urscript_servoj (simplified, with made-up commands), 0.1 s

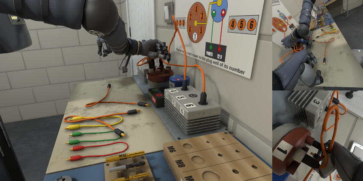R joints 74 6 -107 79 -6 -74 24, 674 12 155, 78 -59 -22, 59 81 -5, 2, tips 18 34 106, 18 58 108, 7 45 63, -10 43 56, -22 42 51. L joints 63 76 -77 117 109 -55 -38, 392 243 142, -17 -6 -98, -35 94 0, 15, tips 17 -26 107, 17 -68 108, 7 -43 74, -10 -40 66, -22 -39 60. Torso joints 786. Base. Camera 372 -721 321, 18 91 -37, 98 -21 -6
right: servoj([1.2995, 0.0972, -1.8738, 1.3853, -0.1030, -1.2973, 0.4191])
right: rq_move(249)
right: set_thumb([0.018, 0.034, 0.106])
right: set_index([0.018, 0.058, 0.108])
right: set_middle([0.007, 0.045, 0.063])
right: set_ring([-0.010, 0.043, 0.056])
right: set_little([-0.022, 0.042, 0.051])
left: servoj([1.0997, 1.3333, -1.3523, 2.0370, 1.8977, -0.9540, -0.6592])
left: rq_move(216)
left: set_thumb([0.017, -0.026, 0.107])
left: set_index([0.017, -0.068, 0.108])
left: set_middle([0.007, -0.043, 0.074])
left: set_ring([-0.010, -0.040, 0.066])
left: set_little([-0.022, -0.039, 0.060])
set_torso([0.786])
set_base([0.000, 0.000, 0.0000])

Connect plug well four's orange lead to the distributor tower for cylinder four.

right: servoj([1.2987, 0.1047, -1.8572, 1.3927, -0.0714, -1.2820, 0.4112])
right: rq_move(255)
right: set_thumb([0.021, 0.057, 0.091])
right: set_index([0.023, 0.036, 0.092])
right: set_middle([0.007, 0.045, 0.062])
right: set_ring([-0.011, 0.043, 0.056])
left: servoj([1.0999, 1.3339, -1.3519, 2.0364, 1.8990, -0.9545, -0.6605])
left: set_middle([0.007, -0.043, 0.073])
left: set_little([-0.021, -0.039, 0.060])
set_base([0.000, 0.000, -0.0003])
